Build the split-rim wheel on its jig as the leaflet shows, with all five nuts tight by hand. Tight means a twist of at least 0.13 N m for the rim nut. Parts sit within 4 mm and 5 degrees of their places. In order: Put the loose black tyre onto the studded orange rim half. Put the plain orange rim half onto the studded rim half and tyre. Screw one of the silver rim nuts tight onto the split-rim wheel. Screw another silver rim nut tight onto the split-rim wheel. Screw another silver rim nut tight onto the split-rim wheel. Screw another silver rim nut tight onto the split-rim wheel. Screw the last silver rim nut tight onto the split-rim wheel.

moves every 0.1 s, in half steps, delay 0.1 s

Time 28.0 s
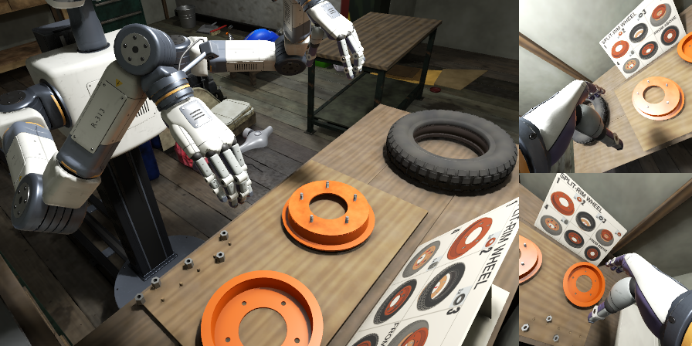C538 R478592366501600501574500432096t515488623i521606624m504606625r487607622l472604602e403602365 L536587455500600500427500568096t515512623i521394624m504394625r487393622l472396602e517602522

hold
B501500504
B504500514
B508500529
B512500543
B515499555
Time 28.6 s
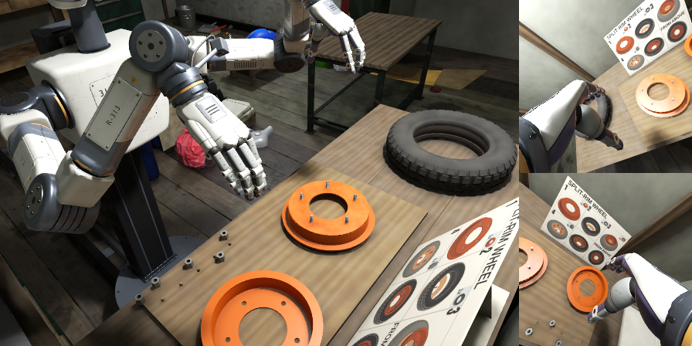C538 R489592372501600501578500438096t515488623i521606624m504606625r487607622l472604602e414602365 L540586465500600500422500562096t515512623i521394624m504394625r487393622l472396602e516602530

B517499564
B518498571
B519497575
B519496577
B518495575
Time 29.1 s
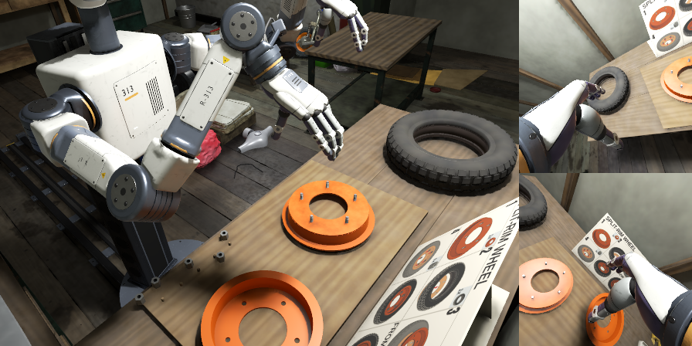C538 R519592393500600501591500458096t515488623i521606624m504606625r487607622l472604602e443602368 L547586496500600500410500543096t515512623i521394624m504394625r487393622l472396602e510602551

B516494568
B514495560
B511495550
B507496538
B504498523
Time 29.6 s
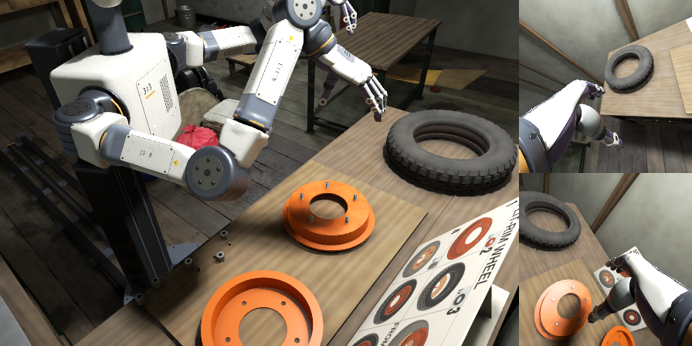C538 R542593420500600501598500480096t515488623i521606624m504606625r487607622l472604602e478602380 L546587527500600500402500520096t515512623i521394624m504394625r487393622l472396602e495602574

B502499510
hold
hold
hold
hold
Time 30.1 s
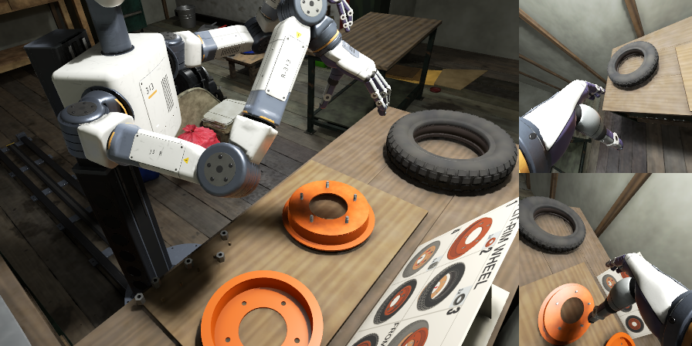C538 R543593422500600501598500481096t515488623i521606624m504606625r487607622l472604602e480602381 L545586528500600500402500519096t515512623i521394624m504394625r487393622l472396602e493602575

L504504500
L516520484500502500500e498498502
L534540466500504500500e493492511
L553560452500506500500e493492511
L566570446500506500500e504498496
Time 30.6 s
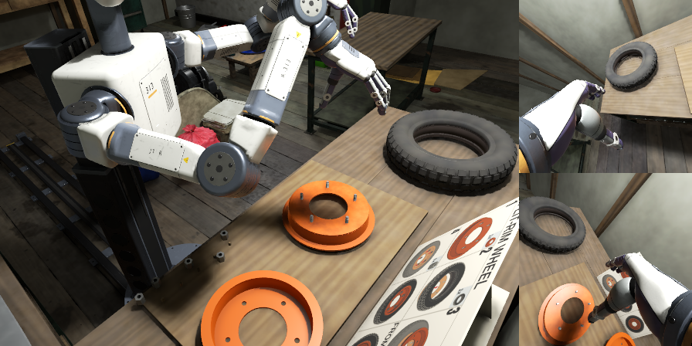C538 R543593422500600501598500481096t515488623i521606624m504606625r487607622l472604602e480602381 L551593523500600500402499521096t515512623i521394624m504394625r487393622l472396602e493601577

L572576440500506500500e515510476
L571578438500506498500e524522461
L569578436498508498500
L569578434498508498500
L569578434500508498500e527538437
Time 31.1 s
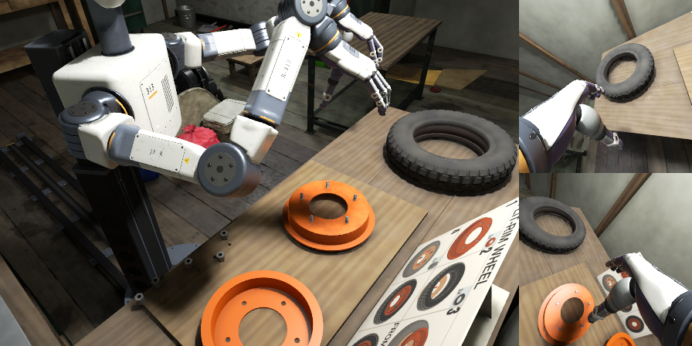C538 R544593422500600501598500482096t515488623i521606624m504606625r487607622l472604602e480602381 L566610510499600500404499526096t515512623i521394624m504394625r487393622l472396602e497605570

L569576434500506498500
L569578434500506498500
L567576436500506498500
L562570443500506498500
L555562450500506498500
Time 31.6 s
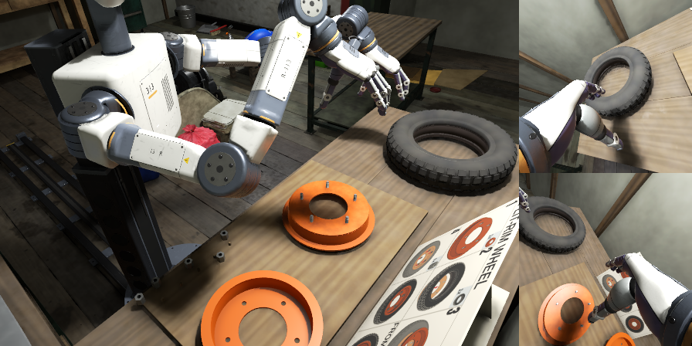C538 R544593422500600501598500481096t515488623i521606624m504606625r487607622l472604602e480602381 L583628494499600500405499532096t515512623i521394624m504394625r487393622l472396602e503612554

L542546463500504498500
L529532473
L518518484500502498500
L511512491
L506506497
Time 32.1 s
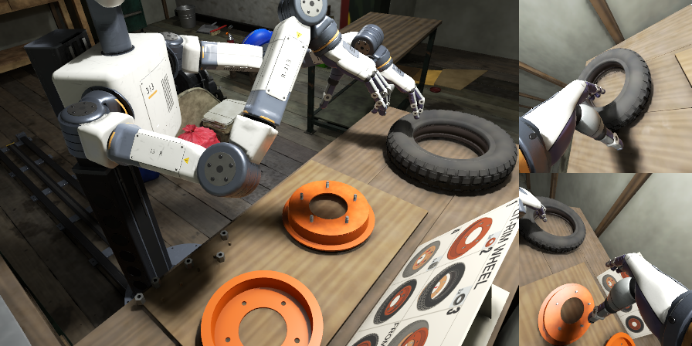C538 R544593422500600501598500481096t515488623i521606624m504606625r487607622l472604602e480602381 L591637487500600500406500535096t515512623i521394624m504394625r487393622l472396602e505613543

L504504498500500500500
hold
hold
hold
R502504504498496498500 L516524496500498500500
R505508507498490498500e495496489 L529550493500494500500
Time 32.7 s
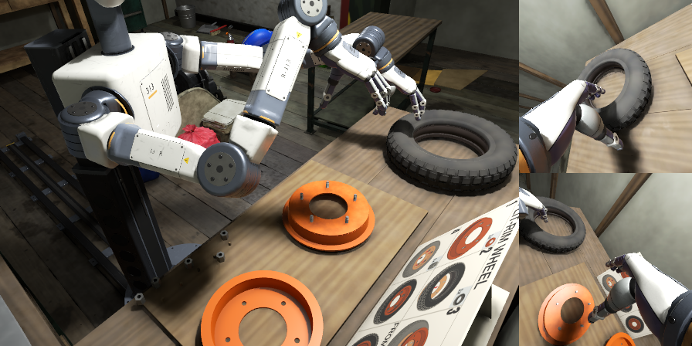C538 R544592422500600501598500482096t515488623i521606624m504606625r487607622l472604602e480602381 L592638486500600500406500535096t515512623i521394624m504394625r487393622l472396602e506613541

R509514509496486496500e492496483 L531570490
R511518511496482496500e492496483 L519574492500496500500
R510520513494480497500e492500485 L508576497
R510518517494478497500e492496485 L498572500
R510520517493478495500e492498485 L477558509
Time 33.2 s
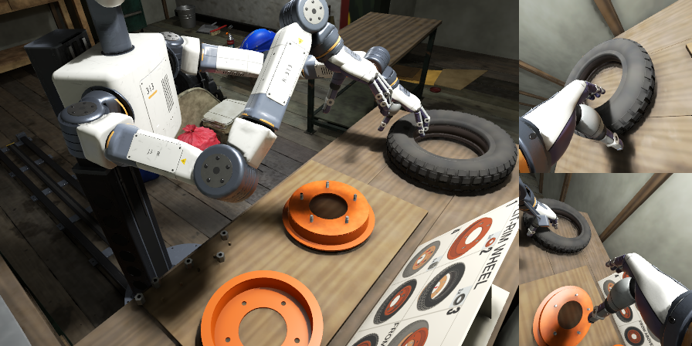C538 R546596425503600497600497495096t515488623i521606624m504606625r487607622l472604602e478601378 L597655485499600500405499532096t515512623i521394624m504394625r487393622l472396602e505619536

R510520517493478495500 L455538515
R510520515493478495500 L436520521
R508520517493478495500 L420512525
R506518517495478494500 L405510531i501515506
R502514518495478494500 L397508536i501519508l499505503e461526585
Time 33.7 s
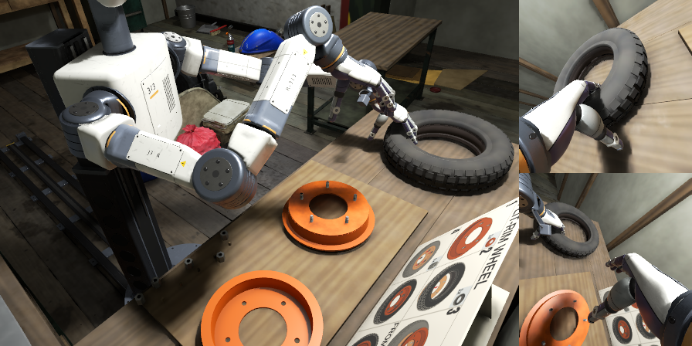C538 R549601428507599492599494513096t515488623i521606624m504606625r487607622l472604602e477602376 L589661487501600499405501532096t515512623i520381618m504391625r487390621l472391599e501626547

R504514518493478495500 L397510536i501520509m500504501r500505502l499506504e459520583
R506516517493478495500 L400510538i501521509r500507502l498506504
R506518517493478495500 L399512536i501525509m500505501r500507502
R506518517493478495500 L399514536i501526509m500505501r500507502l499507504
R506518517493476493500 L401514533i501528509m500506501r500508502l499507504
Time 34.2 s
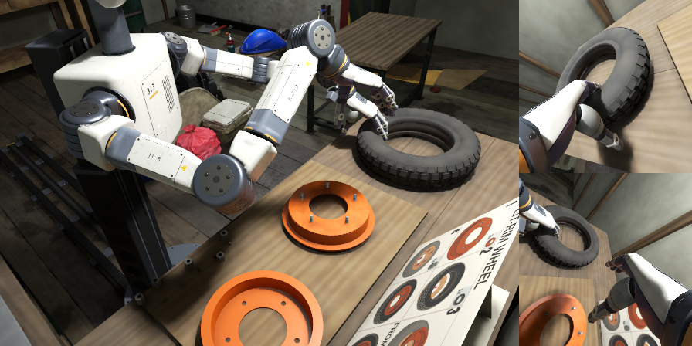C538 R552606432513599489594491532096t515488623i521606624m504606625r487607622l472604602e477606376 L569660494502600499405502532096t515512623i520384620m504391625r488390620l472393600e492630565

R506516519493476493500 L403514533i502529509r500509503
R506516519493478495500 L417516528i502530509
R506516519493478495500 L434518522i501530508m499505500r499508502l499505503
R506516517493478495500 L455518515r499508502l499503502
R508516517493478495500 L475514509
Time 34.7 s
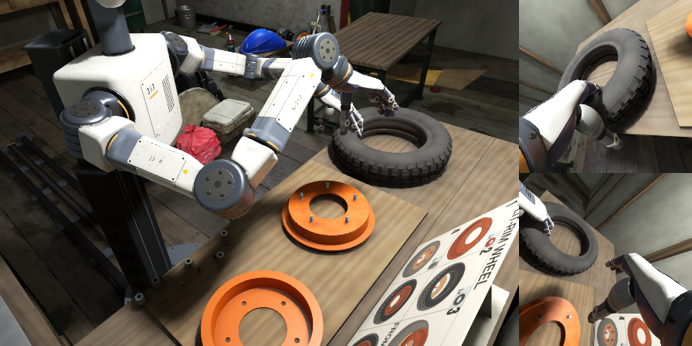C538 R555611436520597487586489550096t515488623i521606624m504606625r487607622l472604602e477609377 L552660500503600499405503531096t515512623i521389622m504394625r488392621l472398603e483631576

R508516517493478495500 L492500503
R508518517493478495500 L502480498i501525506l500501500
R508518515493478495500 L504444498r499505501
R508518515493478495500 L502408500502502502500m500499500l500497498
R506516513493478495500 L505394506504512496500i500513502m500497500r500497499l500495497e522454500
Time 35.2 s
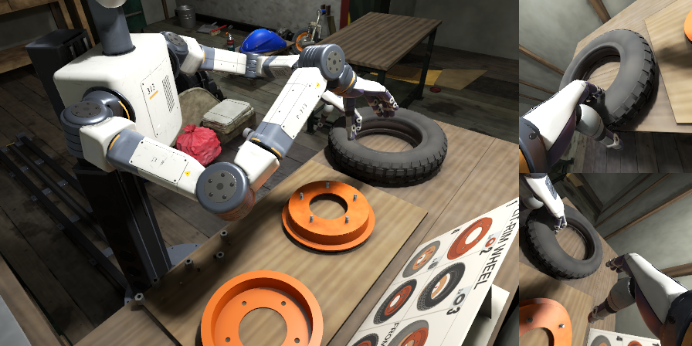C538 R558617441527595486573489567096t515488623i521606624m504606625r487607622l472604602e477612378 L553653500499600500405500531096t515512623i522406627m503397625r487399623l472402606e487628574

R508518513493478495500 L514408515505522491500i500493499m500496500r500494499l500494497e515454506
R514522515493478495500 L525444521507532489500i499482496l499494497e502466516
R516524516493478495500 L529476525507536487500i499483496r500497499
R512524517495478494500 L529494527509538487500i499490497
R508520515495478494500 L527498527508538485500
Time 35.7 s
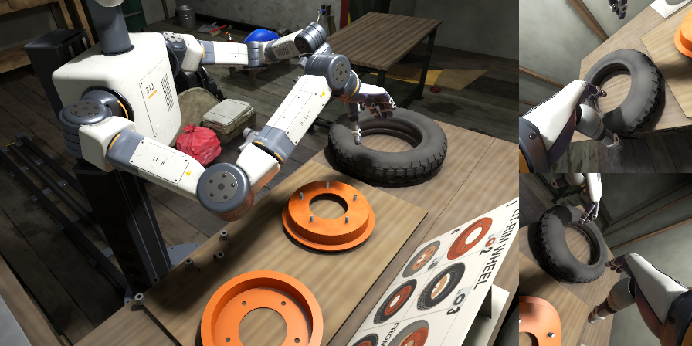C538 R560621444533593486560490579096t515488623i521606624m504606625r487607622l472604602e477613380 L556638504507600504413504549096t515512623i521401626m503394625r487394622l472396602e488621577

R510520513493478495500 L527498525508540485500
R512520513493478495500 L527500527508540485500
R514524515494478497500 L529500527508540485500
R512524517494478497500 L527500527509540487500
R512522517493478495500 L527498527509538487500
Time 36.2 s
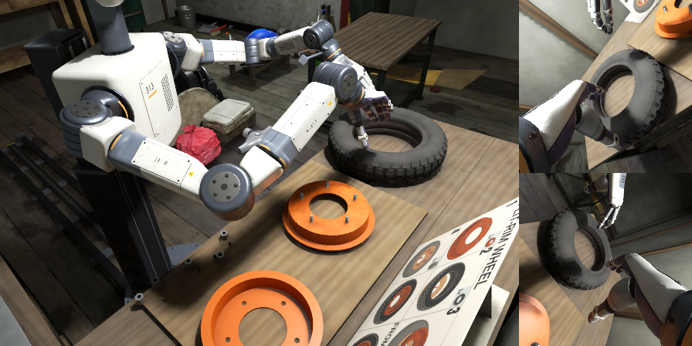C538 R563626447540591488544493590096t515488623i521606624m504606625r487607622l472604602e478615382 L564637510521598506435509576096t515512623i521394624m503393625r487393621l472396602e485620581

R512522517493478495500 L527498529508538485500
R514524517493478495500 L527500529508538485500
R516524520493478495500 L527502527508540485500
R517526522494478497500 L527500527509540487500
R519526522496480496500 L527500527509540487500
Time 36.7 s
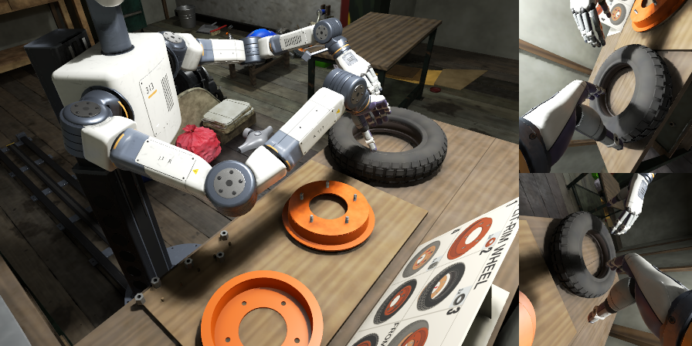C538 R566631452545589491526497597096t515488623i521606624m504606625r487607622l472604602e479616386 L571637517534594504465509593096t515512623i521394624m503393625r487393621l472395602e485619581

R519524522496484496500 L527500527508538485500
R518522520498488496500 L525504527510538485500
R514516517498492498500 L525504525508536485500
R512512513 L523506524507532489500
R509508511 L518506520505526491500
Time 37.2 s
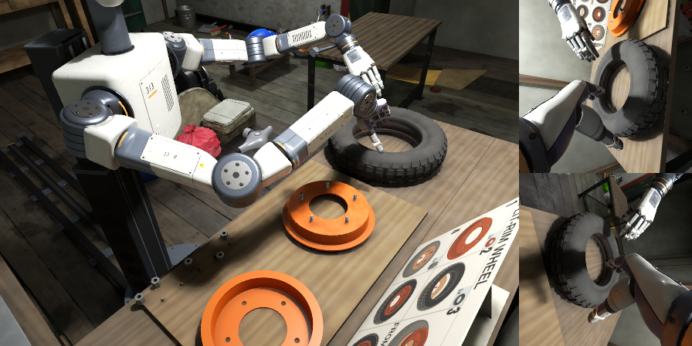C538 R571637457548587494513500599096t515488623i521606624m504606625r487607622l472604602e482617394 L579637524546589497500503600096t515512623i521394624m503393625r487393621l472396602e488618577

R507506509 L512508513505518493500
R505504506 L507510507504510496500
R504504504 L505510506502506498500
R502502502
hold
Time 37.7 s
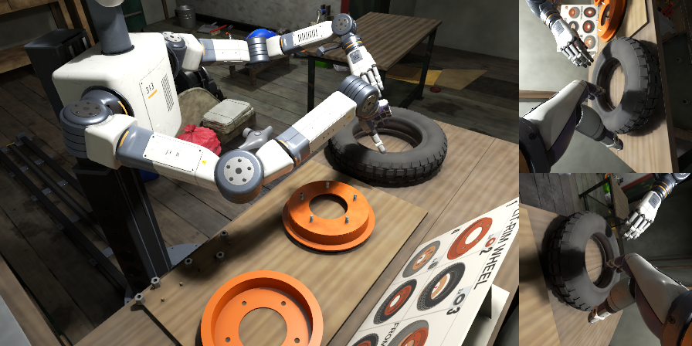C538 R572639459548587494513500599096t515488623i521606624m504606625r487607622l472604602e482617395 L581639526549587494512500599096t515512623i521394624m503393625r487393621l472396602e490618576

hold
R500500500
hold
R510512497 L510514497
R525532491 L527534489
R535552488 L538554484
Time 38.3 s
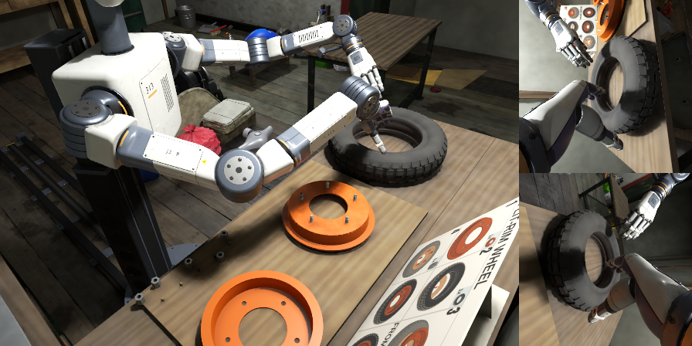C538 R573640459549587494513500599096t515488623i521606624m504606625r487607622l472604602e482617396 L582641526549587494513500599096t515512623i521394624m503393625r487393621l472396602e490618575

R535564490 L541562485502502500500
R529566493498500498500 L533566490
R524566495 L523566493
R518560496 L518562496
R516554498 L516554498
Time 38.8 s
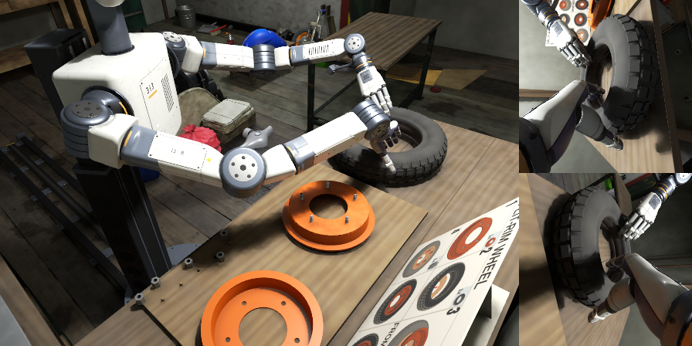C538 R581657457549587493513500599096t515488623i521606624m504606625r487607622l472604602e483621404 L591657523549587494514500599096t515512623i521394624m503393625r487393621l472396602e495623565

R512540499 L512540499
R506522499 L506520499
hold
hold
hold
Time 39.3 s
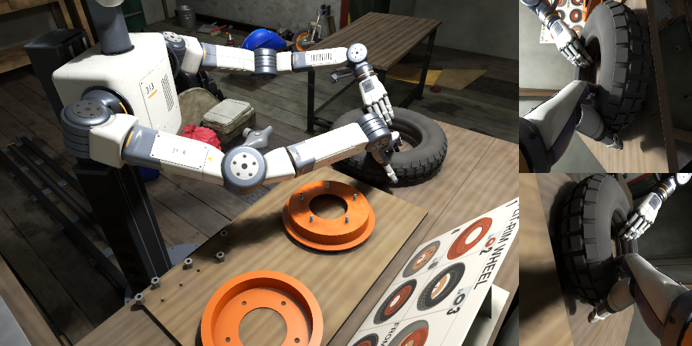C538 R583662456549587493513500599096t515488623i521606624m504606625r487607622l472604602e483622407 L592662523549587494513500599096t515512623i521394624m503393625r487393621l472396602e496624562

Rt500504501m500495500r500495500l500497502 Lt500491501m501505500r500505500l500503502
hold
Rt500504501m500495500r500495500l500497502 Lt500492501m500505500r500505500l500504502
Rt500506500m500495500r500495500l500496502 Lt500494500m500505500r500505500l501504502
Rt500506500m500495500r500495500 Lt500494500m500505500r500505500
Rt500505500m500495500r500495500l500497501 Lt500495500m500505500r500505500l500501500
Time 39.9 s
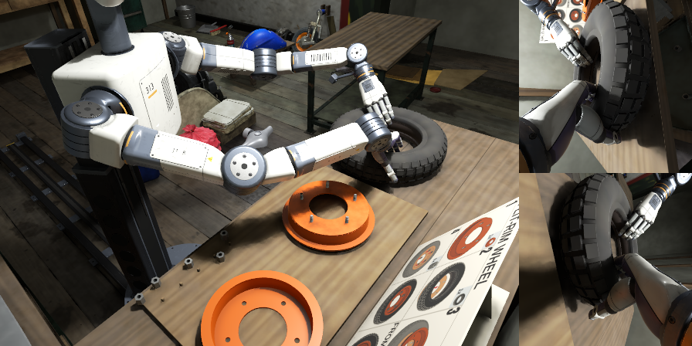C538 R583662456549587493513501599094t515494624i521606624m504600625r488600622l472600605e483622407 L592663523549587494513499599090t515502624i521394624m504400625r487400622l472400605e496624562

Rt500505500m500495500r500495500 Lt500494500m500505500r500505500l500502501
Rt500506500m500495500r500495500l500501500 Lt500493500m500505500r500505500l500501500
Rt500506500m500495500r500495500l500491504 Lt500497500m500505500r500505500l500507503
Rt500506500m500495500r500495500l501485504 Lm500505500r500505500l500500501
Rt500501500m500495500r500495500l500498501 Lm500505500r500505500l500508503
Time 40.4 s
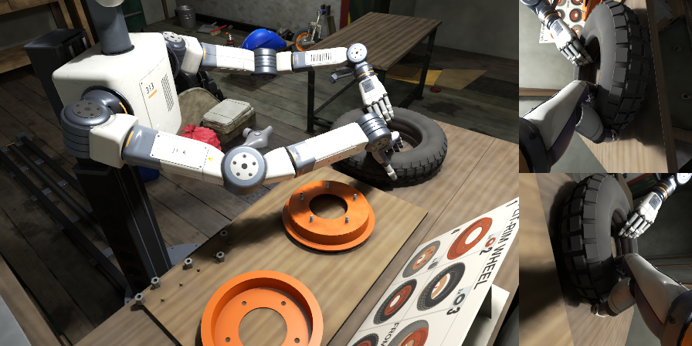C538 R583662456549587493513501599081t515503624i521606624m504591625r488591622l472593608e483622407 L593663523549587494513499599080t515496624i521393624m504409625r487409621l472406607e496624562

Rm500495500r500495500l500495500 Lm500505500r500505500l500510502
Rm500495500r500499500l500500499 Lt500499500m500505500r501500500l500506502
Rm500495500l500499500 L500500502m500505500l499498499
Rt500509501i500496502m500499500r500503500l500506499 Lt500497500m500500499r500498500l499493498
R502500500t501527498i500486503m500494499 Lt500480500i500509503m500504499
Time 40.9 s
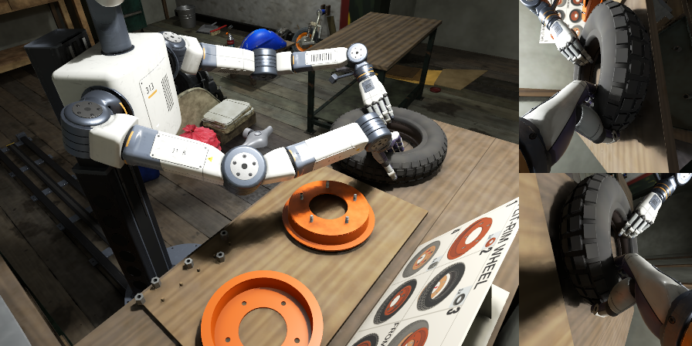C538 R583662456549587493513501599078t515502624i521606624m504585625r488588622l472587609e483622407 L592663523549587494514499599078t515497624i521394624m504414626r488411621l473414610e496624562

R502494500t503544492i499479504m500489498 L500496502t502463495i500519504m500509498
R500470502t503547489i499480503m500485497r500497500 L500472500t503452489i500525505m500514498r500502500
R500440504502500500500t503548487m500480496r500494500l500496501 L500442500m500515498r500504500l500502501e504472514
R500408504i500487502r500493500e510458485 L500410498498500498500t502452487m500518497r500507500
R494390501 L492390497i500516502r500507500
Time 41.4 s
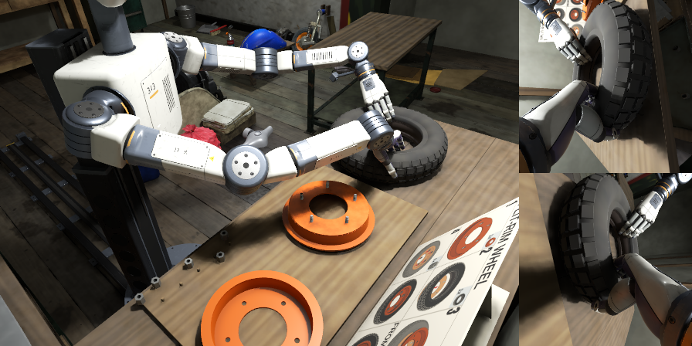C538 R584657456548588493513501599067t517508625i520592627m505587625r488590622l473590609e484618406 L594658524549587495513498599070t516494625i521403627m505415625r488411621l472409609e496620564

R483382494t501547487l500501500 L483384490m500516497r500505500l500503501
R478392486 L478392484i500515502m500515497r500502500
R466412464 L468412463496502498500i500513502r500499500
R449438441502502500500i501488502l500498501 L453438441
R432462419 L436460419498504500500i500511502r500502500
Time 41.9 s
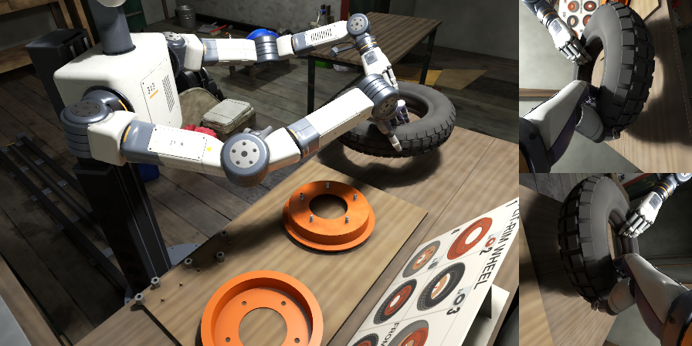C538 R581636454549587493513501599067t516507625i520593627m505586625r488589622l472590609e485611400 L591637521549587495513499599070t516495625i521406627m505416625r488412621l472412610e497614566

R426478412504502498500 L430474411r500505500
R423488410504502500500e446532397 L427486410498504500500
R426490414502502500500e443524404 L430490411
R426490414502502500500e439518408 L430492411498504500500e498510496
R426490412e434516415 L430492411498504500500e501508492
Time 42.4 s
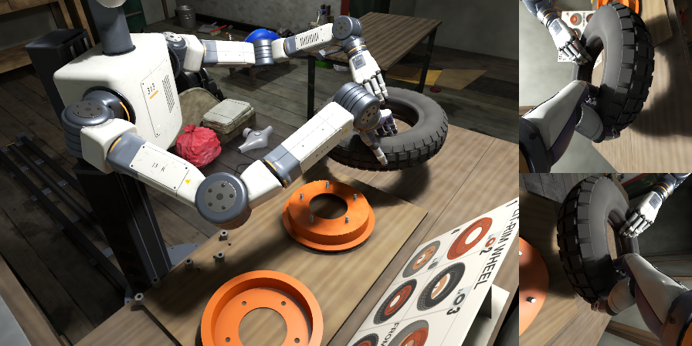C538 R565632433548587492515501599069t516506625i521595627m505586626r488589622l472588609e474617375 L576633500549587494515499599069t516494625i521406627m505415626r488412621l472412610e495618568

R423490410502502500500e430514419 L427490410e504508485
R422490412502502500500e427512424 L427490410496504500500e508510479
R422492412502502500500e421510426 L428490412e509510475
R426492414502502500500t500548487i500488501m500482496e420506433 L430492411498504500500e513508468
R426492412502502500500e416502437 L428490412
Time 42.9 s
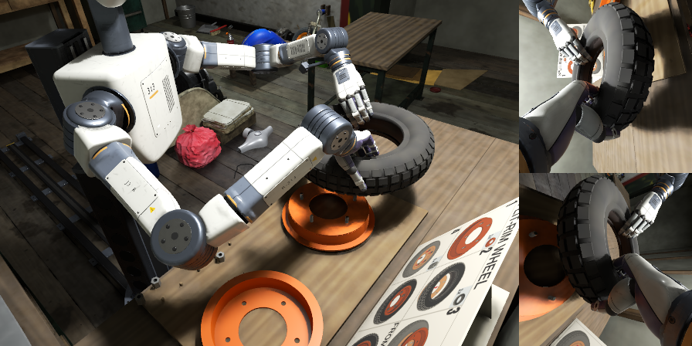C538 R548632411548587491517501599069t516506625i521595627m505585626r488588622l472588610e457620356 L560633478549587492517500599069t517494625i521406627m505415626r488412621l472412610e496620564

R426490412504502500500e413498441 L430490411498504500500
R426490414t500549486i500494501r500494500e409494446 L427488410
R428494420502502500500e412492454 L432492415
R440506436502502500500t500548487e423494464 L442506432
R457520457e441500477 L458522452t500451487i500510501
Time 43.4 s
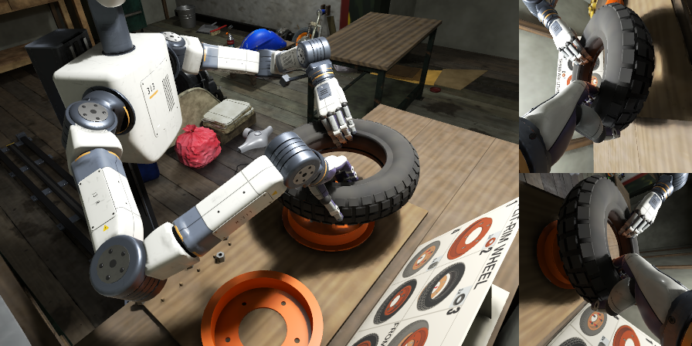C538 R530633387548587490519501598067t516507625i521592627m505586626r488589622l472589609e433619340 L543634454549587492519499598069t517494625i521406627m505415626r488412621l472412610e501622551

R478532480e462506488 L477532476496502500500
R492534497e479510496 L489532493
R496526504e488510499 L496524500t500451486i500505501m499517497r500506500
R497512506e494506501 L496512500498502498500
R494502505e496504500 L494502501
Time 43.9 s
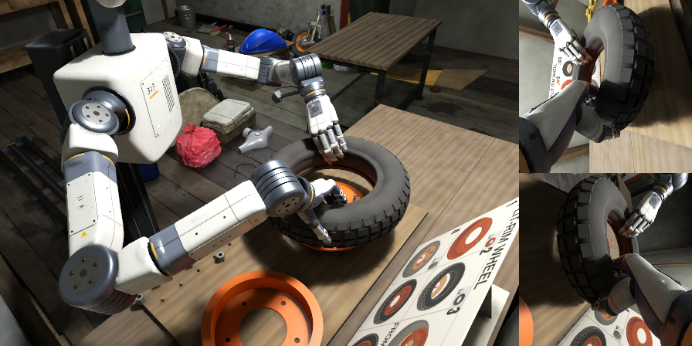C538 R526641383548587490519501598067t516507625i521592628m505586626r488589622l472589609e427621339 L540642449548587491519500598068t517493625i521407628m504414626r488411621l472412610e500627550

Re498502500
hold
Lt499452487r500507500
hold
R496494504502500500500i501493501l501499500 L496492500498500500500
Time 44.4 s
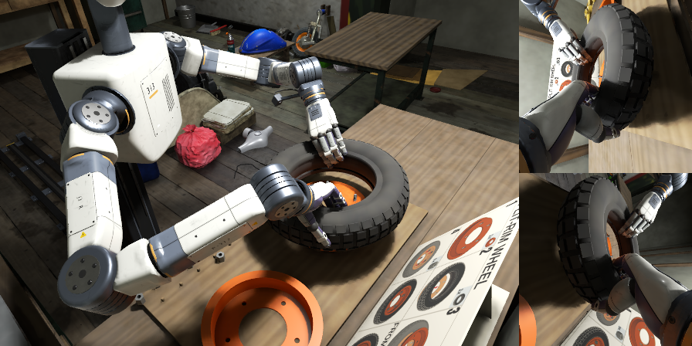C538 R526642383548587490519501598067t516507625i521592628m505586626r488589622l472589609e427621339 L540643449548587491520500598068t517493625i520406627m504414626r488411621l472412610e499627550

R497498506504500504500 L496494500500500504500
R497502506505500506500 L494498503501500508500
R497504508505500507500 L496498502501500508500
R497504506505500507500 L496500502501500508500
R497502506 L496500502
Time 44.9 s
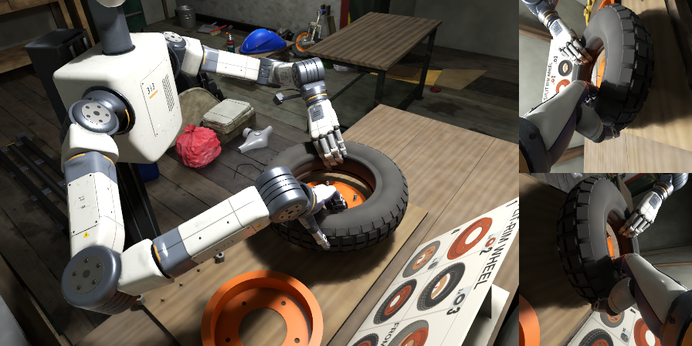C538 R526644383543590491519500598067t516507625i522592628m505586626r488589622l473589609e428622340 L540645450544590492520499598068t516493625i520406627m504414626r488411622l472412610e500627549

R497502506 L494502503
R497504506 L496502500
R496504504 L496502500
R496504504 L496502500
R496504504 L496504500
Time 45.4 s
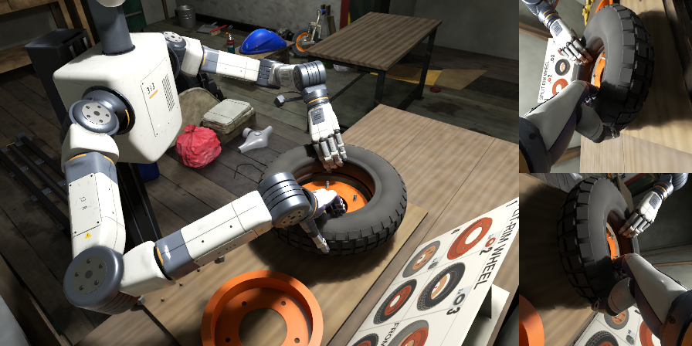C538 R526647383542590492519500598067t516507625i522592628m505586626r488589622l473589609e428623340 L540647450543590493520499598068t516493625i520406627m504414626r488411622l472412610e499628549

R497504506i500493501m499482497l500498501 L496504502
R497504506 L496504502
R497504506 L496502502
R496504504 L496502500t498452487i501508501m500517497l501501500
R496502504 L496502500
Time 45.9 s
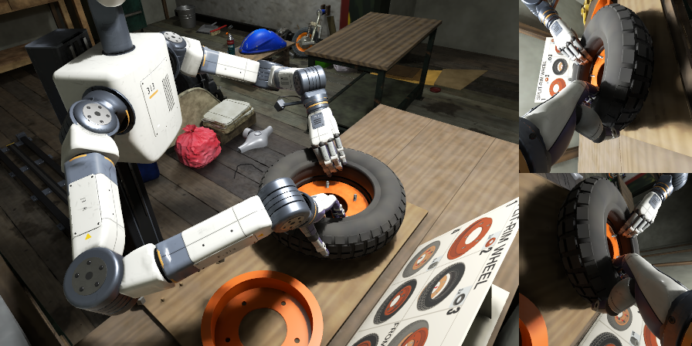C538 R526650383542590492519500598067t516507625i521592628m504586626r488589622l473588610e427624340 L540651450543590493520499598068t516493625i520407627m504414626r488411622l472412610e499629549

R496504504 L494502501
R497504506 L494502503
R497506506 L494504503l500499500
R497504506 L496504502
R496504504 L496504500l500501500
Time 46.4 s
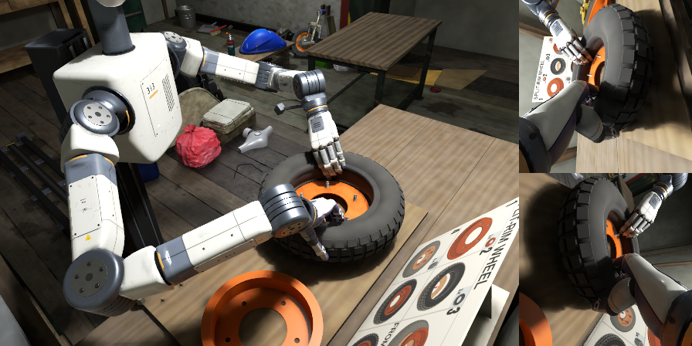C538 R525653383542590492519500598067t516507625i521592628m504586626r488589622l473588610e427625340 L539654450543590493519499598067t516493625i521408628m504414626r488411622l473411609e498631550

R498502504 L496502500
R498504504 L496502500
R498504504 L496502502t499452487l500498500
R496506504 L496504502
R498510504 L496508500
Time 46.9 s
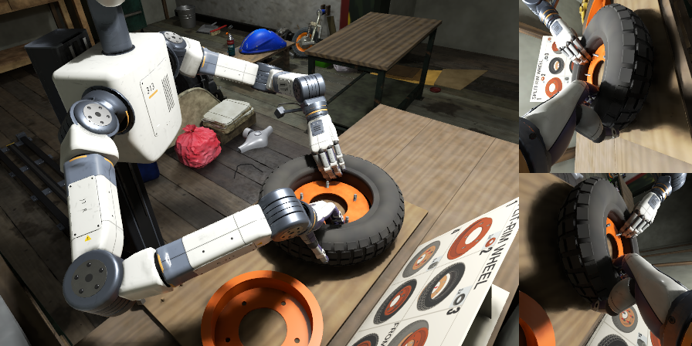C538 R525655383543590492519499598067t516507625i520592627m504586626r488589622l473588610e426626340 L539656450543590492519499598067t515493625i520408627m504414626r488411622l472410609e497632550

R498516504 L496510500
R500520504 L498516500r499507501l500502501
R500522504 L500518500
R502494502 L500494500500502502500
hold
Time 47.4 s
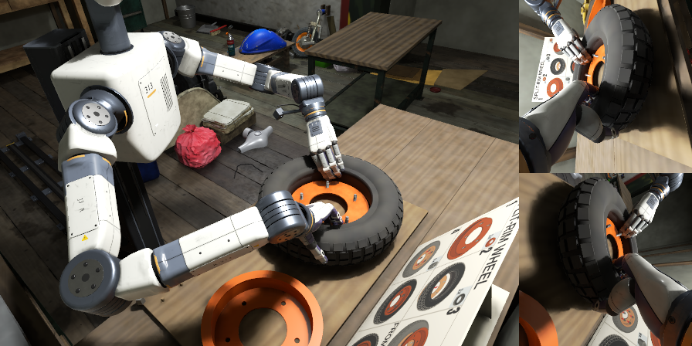C538 R525655383544590493519498598067t515507625i518592627m504586626r488589622l473588610e426626340 L539656450544589491519501598067t514493625i518408627m504414626r487410622l473411609e496633550

Lm501519497r500506500
hold
R496496504m500480496l499498501 L496496500502500498500
hold
R499502506t500533495i501494501m500487498r500496500 L498500500504500498500t499467495i501505501m500512498r500504500
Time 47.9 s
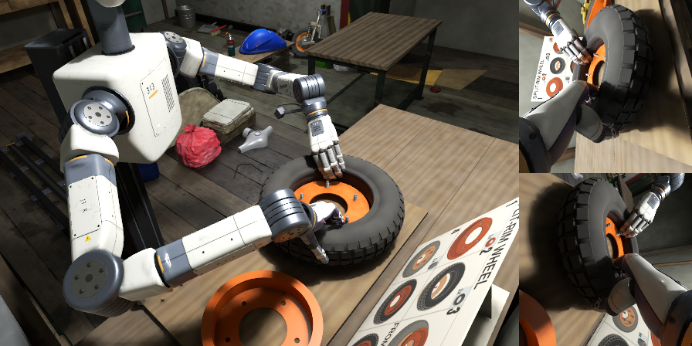C538 R525655383543590492519499598067t515507625i520593627m504586626r488589622l472588610e426626340 L540656450543590491519501598067t515492625i520407627m505413626r487410622l473412609e497632550

R499498506t500508500i500499500m500497500r500499500l501500500 L498498500t500492500i500501500m500503500r500501500
R499494506t500499500i500502500m500502500r500502500l501502499 L496494500t500501500i500498500m500498500r500498500l500498500
R496482504t500497500i501505500m500504500r500504500l500504499 L496486502t499503499i500496499m500496500r500496500l500496499
R493468505t499494499i500506499m500507500r500507500l499507498 L493472505t499506499i500494499m500493500r500493500l500493498
R484448504t500480496i501507498m500517499r500515500l498515493 L487454506504500502500t500521497i501494498m500483499r500488500l499487494
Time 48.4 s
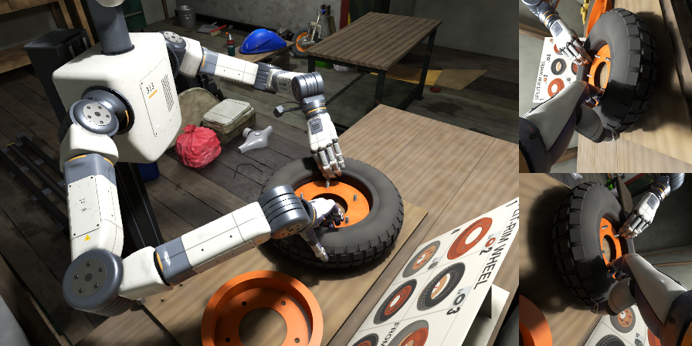C538 R525652384543590493519499598074t516503625i520596627m504589626r488592622l473589609e427625340 L539653449544589492519500598073t515496624i520405627m505411627r488407622l473409608e497631550

R483428506500502502500t500482497i501507498m500516499l499513494 L485434506i501491498m500484499l499489495
R483418514496508504500t500490499i501506498 L489418505508502499500t500510499i501492498r500492499l499492496
R489426527495516509500i500506498r500503500 L501420508514502498500
R501448542492524515500t500502501l500501499 L523438507524504499500t500498501
R514472549490530519500 L543462507534504498500m499500500r500499500
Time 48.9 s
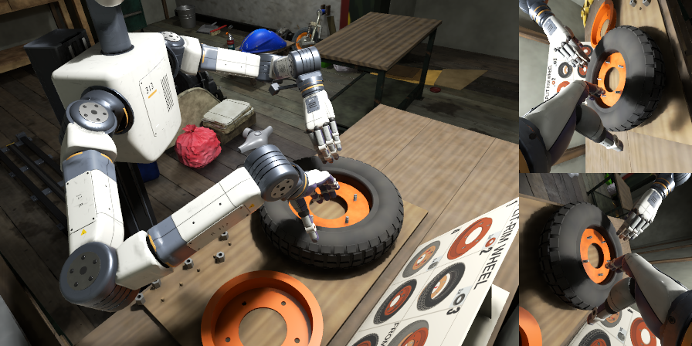C538 R522634388537592486528503596096t515486622i521603625m504606626r488607622l472604603e431619340 L538635451544590499521490597096t515514622i521395625m505393626r488394622l472396603e503620546

R520488554488532521500 L555480506540506495500i500499500r500499500
R522494552488534521500t500501500 L557486506540506495500
R520496552486534522500 L555490506540506495500t500499500
R520496552486536520500 L553490508540506495500
R520496554488534519500 L553490508540506495500
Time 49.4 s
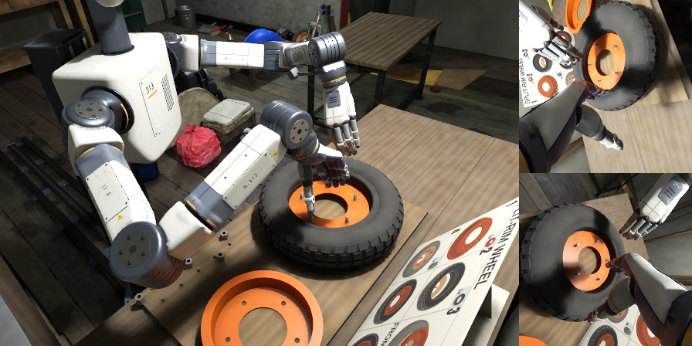C538 R526633401514594468552520583096t516488623i521604625m504606625r488607622l473601604e451616349 L551631454547584527525458587096t515512623i521396625m504393626r488393622l472396603e508606532

R522498552488534519500 L555490508540506495500
R522498552488534519500 L555490506538506496500
R520498548488532519500 L551490506536506494500
R516498538490526515500 L541490505530504495500
R511498529493518511500 L529492505522504496500
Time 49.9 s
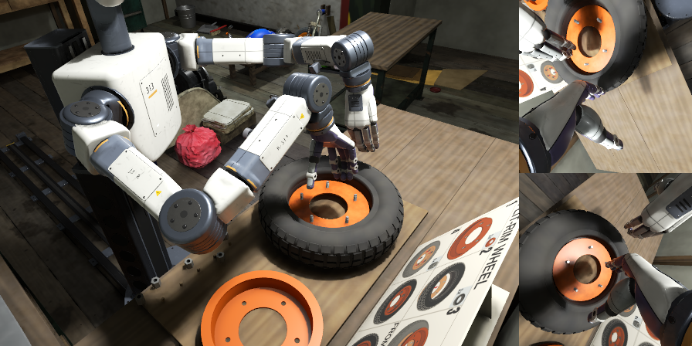C538 R530632411490591460567536565096t515488623i521604625m504606625r488607622l473601604e464612360 L563629457551572547527434571096t515512623i521396625m504393626r488393622l472396603e508597518

L514496502
hold
R500500500500500500500 L500500500500500500500
hold
hold
hold
